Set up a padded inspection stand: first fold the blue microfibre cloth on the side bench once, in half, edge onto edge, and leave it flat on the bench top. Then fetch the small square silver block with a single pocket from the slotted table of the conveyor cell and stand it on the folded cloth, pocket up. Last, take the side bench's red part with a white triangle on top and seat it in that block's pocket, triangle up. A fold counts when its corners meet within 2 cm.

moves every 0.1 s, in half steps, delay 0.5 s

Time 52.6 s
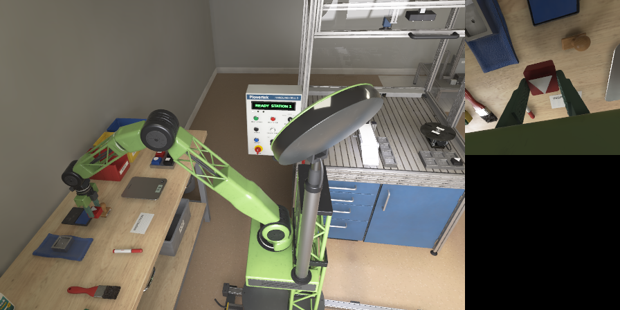C539 R316771494500600500514500599049e420657490

R417518442
R425528448
R441540459
R456548471
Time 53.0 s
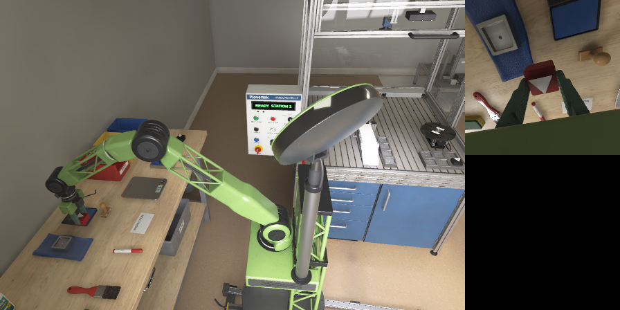C539 R298772481500600500514500599049e408667484

R474548480
R487542489
R495524495
hold
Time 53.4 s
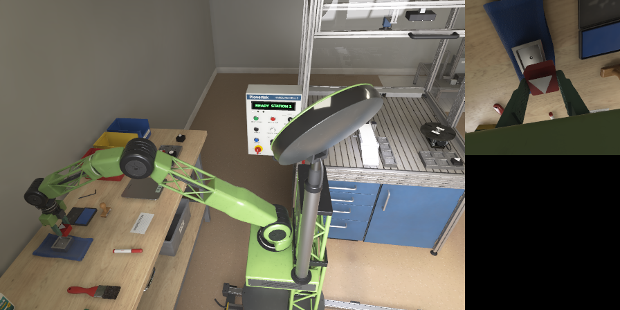C539 R284778471500600500514500599049e395682478

R500498500
hold
hold
hold
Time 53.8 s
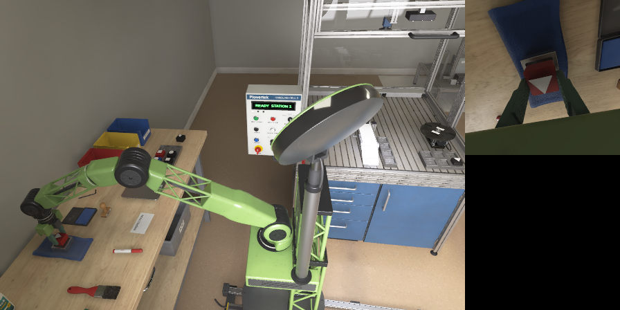C539 R280787468500600500514500599049e390688476

hold
R502502499
R502504499500498500500
R500506500
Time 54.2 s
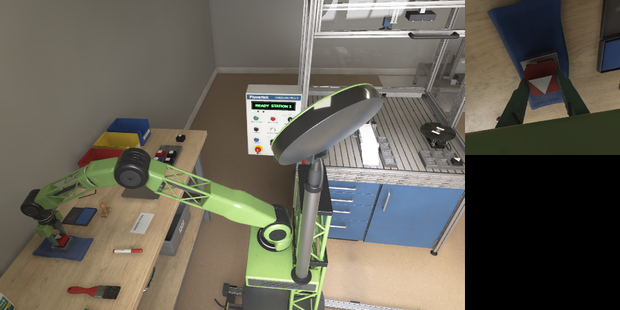C539 R280787468500600500514500599049e390688476

R500508500
R500510500
R500510500
R500510500
R500508500
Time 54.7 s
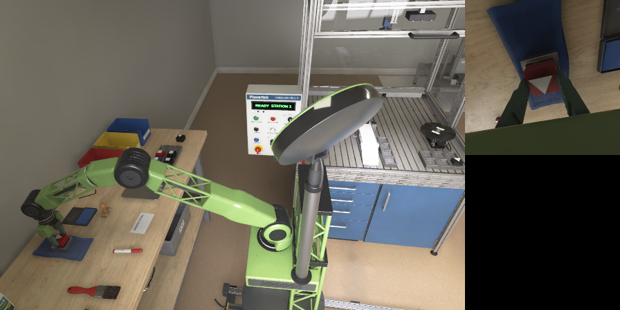C539 R280787468500600500513500599049e390688476

R500506500
R500508500
R500508500
R500508500
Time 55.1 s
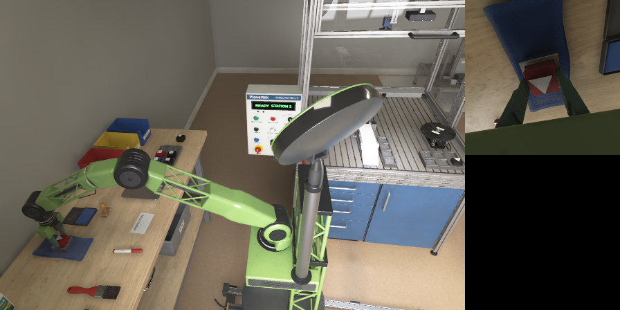C539 R280790468500600500513500599049e390689476

R500500500
hold
hold
hold
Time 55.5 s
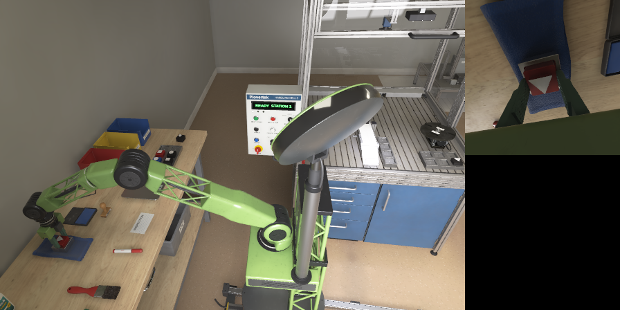C539 R281791468500600500513500599049e390689476

hold
hold
R500502500500500500515
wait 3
R500490500
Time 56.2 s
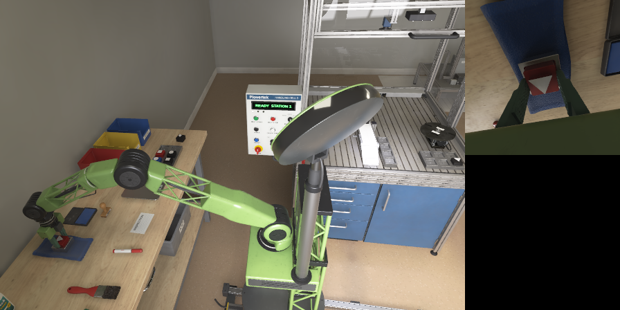C539 R281791468500600500513500599049e390689476

R500466500
R504440501
R517418501
R534410503
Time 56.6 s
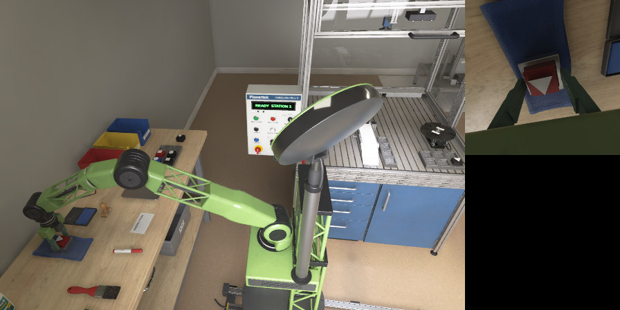C539 R281791468500600500513500599064e390689476

R555416503
R563434503
R552454502
R534472501
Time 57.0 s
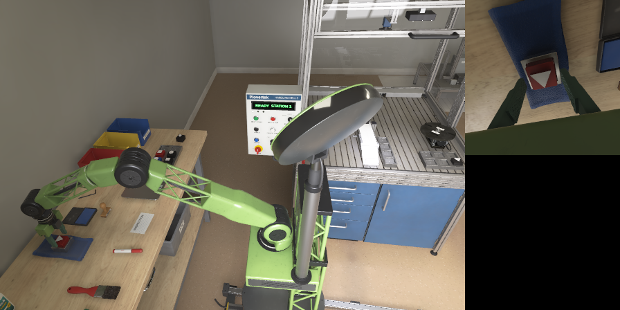C539 R282780468500600500513500599064e393685476

R515488502
hold
hold
hold
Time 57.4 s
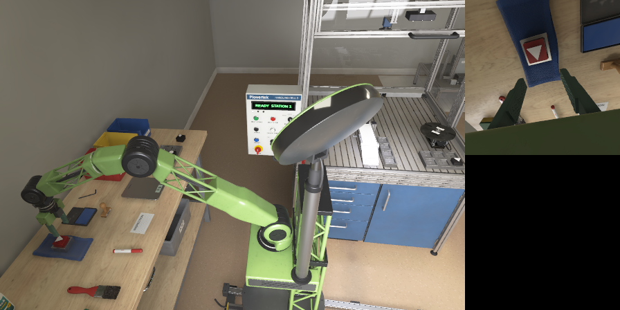C539 R292766469499600500513500599064e405671477

hold
hold
hold
hold
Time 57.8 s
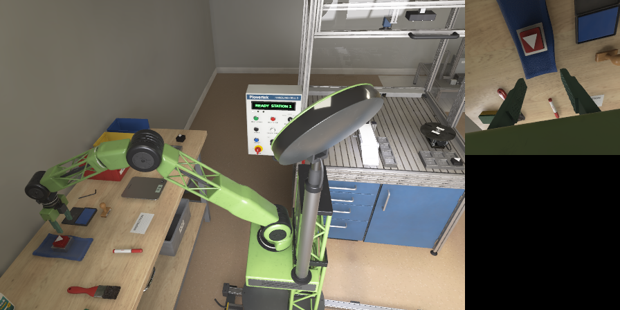C539 R295763469500600500513500599064e407669477

hold
hold
hold
hold
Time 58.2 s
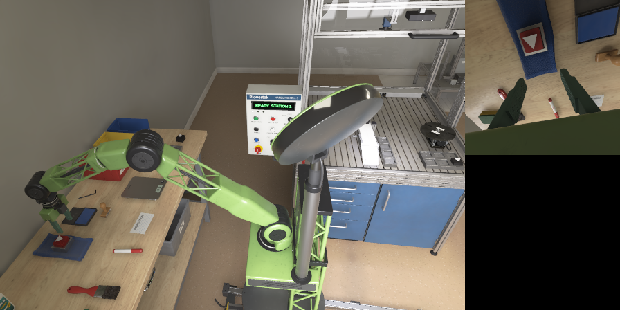C539 R295763469500600500513500599064e407669477

hold
hold
hold
hold
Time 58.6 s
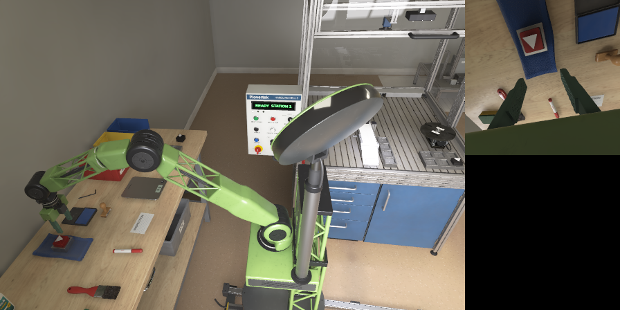C539 R295763469500600500513500599064e407669477

done
